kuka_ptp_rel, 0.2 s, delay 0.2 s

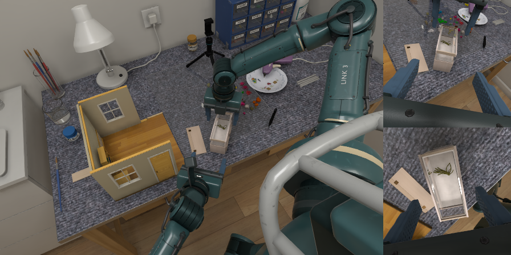R joints -4 120 -17 118 111 -59 103, 335 -433 130, 1 0 -100, -99 -10 -1, 80. L joints 71 4 -89 106 46 -34 29, 321 -251 165, 8 -90 -44, -100 -8 0, 80. Torso joints 305. Camera 198 72 810, 27 -52 -81, -93 -36 -7

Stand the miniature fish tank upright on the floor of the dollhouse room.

R: PTP_REL {A1 -3.77, A2 -1.70, A3 0.77, A4 -0.28, A5 -3.03, A6 2.24, A7 1.56}
